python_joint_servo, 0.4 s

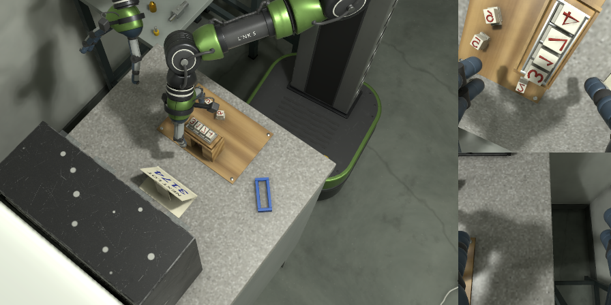R joints 34 -2 100 50 -89 47, 532 -373 170, 63 -8 -78, -5 -100 6, 126, tips 0 -75 146, 12 74 147, -12 74 147. L joints -43 35 47 -31 -68 -115, 541 -148 107, -15 2 -99, 96 26 -14, 100, tips 0 59 146, 12 -58 147, -12 -58 147. Torso joints 843. Camera 1011 249 1324, -34 -21 -92, -52 86 0
right.servo_j([0.588, -0.039, 1.748, 0.876, -1.553, 0.818])
right.gripper.move(0.126)
right.move_thumb(0.000, -0.075, 0.146)
right.move_index(0.012, 0.074, 0.147)
right.move_middle(-0.012, 0.074, 0.147)
left.servo_j([-0.745, 0.604, 0.813, -0.538, -1.186, -2.012])
left.gripper.move(0.100)
left.move_thumb(0.000, 0.059, 0.146)
left.move_index(0.012, -0.058, 0.147)
left.move_middle(-0.012, -0.058, 0.147)
torso.move(0.843)

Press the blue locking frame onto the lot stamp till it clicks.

right.servo_j([0.587, -0.040, 1.750, 0.875, -1.552, 0.820])
left.servo_j([-0.654, 0.436, 1.141, -0.476, -1.242, -2.060])
left.gripper.move(0.101)
left.move_thumb(0.000, 0.060, 0.146)
